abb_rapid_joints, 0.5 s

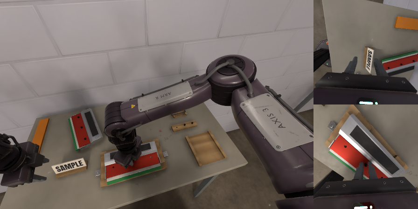R joints 96 -1 -111 95 -69 4 128, 379 68 55, 0 0 -100, 85 -53 0, 14. L joints 123 94 -124 131 -84 -9 47, 351 367 124, 16 3 -99, 97 17 16, 50. Torso joints 794. Base. Camera 135 -6 627, 69 -8 -72, -11 -99 0
T_ROB_R: MoveAbsJ [96.3,-0.9,-110.7,95.5,-68.8,4.0,127.9], vmax, fine, tool0;
T_ROB_R: g_MoveTo 13.6;
T_ROB_L: MoveAbsJ [123.1,93.9,-124.0,131.1,-84.5,-9.1,46.9], vmax, fine, tool0;
T_ROB_L: g_MoveTo 50.1;
Set_torso [794.5];
Set_base [0.0,0.0,0.0];

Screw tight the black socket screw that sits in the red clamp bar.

T_ROB_R: MoveAbsJ [104.8,-4.6,-119.4,97.2,-58.0,10.7,70.4], vmax, fine, tool0;
T_ROB_L: MoveAbsJ [123.0,93.9,-124.1,131.0,-84.3,-9.2,46.8], vmax, fine, tool0;
Set_torso [795.5];
Set_base [-0.1,0.0,0.0];
